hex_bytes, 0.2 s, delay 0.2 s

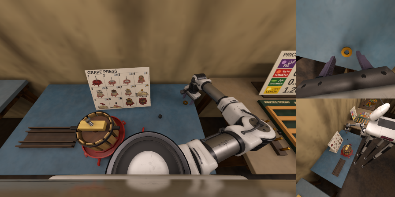R 306 664 457, 0 100 0, -51 0 86, 64. Base. Head 0 54. Camera 1466, 0 81 58, 100 0 0

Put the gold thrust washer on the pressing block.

8048318C38008008006C1800800800800800
